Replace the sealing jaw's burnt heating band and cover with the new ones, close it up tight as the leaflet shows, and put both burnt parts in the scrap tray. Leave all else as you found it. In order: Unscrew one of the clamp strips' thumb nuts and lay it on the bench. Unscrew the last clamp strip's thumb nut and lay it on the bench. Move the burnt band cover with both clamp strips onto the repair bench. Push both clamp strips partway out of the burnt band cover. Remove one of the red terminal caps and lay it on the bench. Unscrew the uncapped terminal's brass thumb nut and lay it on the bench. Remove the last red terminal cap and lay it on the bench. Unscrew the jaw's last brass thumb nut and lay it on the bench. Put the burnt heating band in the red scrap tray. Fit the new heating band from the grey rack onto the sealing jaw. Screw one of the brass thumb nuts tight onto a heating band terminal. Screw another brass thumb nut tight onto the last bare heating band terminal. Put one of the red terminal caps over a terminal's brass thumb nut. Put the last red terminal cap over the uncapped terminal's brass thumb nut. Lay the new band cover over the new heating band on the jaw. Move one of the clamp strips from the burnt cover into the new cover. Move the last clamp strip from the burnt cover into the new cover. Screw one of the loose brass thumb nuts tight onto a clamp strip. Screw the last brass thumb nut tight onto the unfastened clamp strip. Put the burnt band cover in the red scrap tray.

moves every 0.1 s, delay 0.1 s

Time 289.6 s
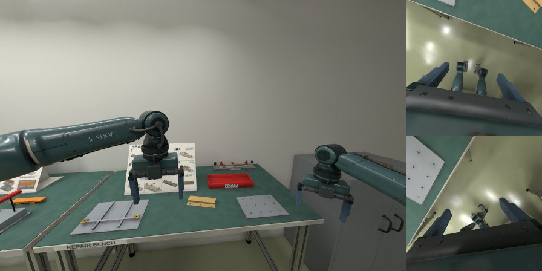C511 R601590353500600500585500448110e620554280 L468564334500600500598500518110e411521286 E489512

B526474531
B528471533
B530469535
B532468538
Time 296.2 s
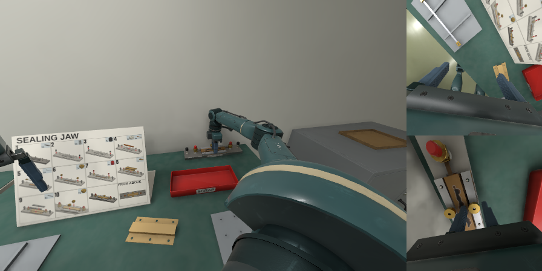C527 R514610415500600500520500402035e551553349 L405557289500600500563500578110e394515215 E449528

hold
R500499500500500500484
hold
R500500500
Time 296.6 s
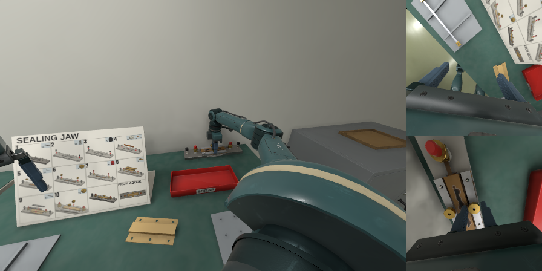C527 R514610415500600500520500402026e551554349 L405557289500600500563500578110e394515215 E449528

hold
hold
R500500500500500500493
R500500500500500500504
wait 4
R500500498500500500490
R501500496
R502500492
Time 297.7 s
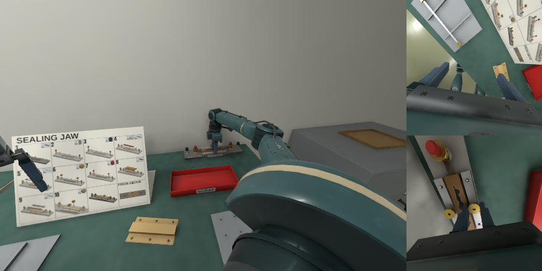C527 R514610414500600500520500402025e552553349 L405557289500600500563500578110e394515215 E449528

R502500488
R503500483
R504500479
R505500478
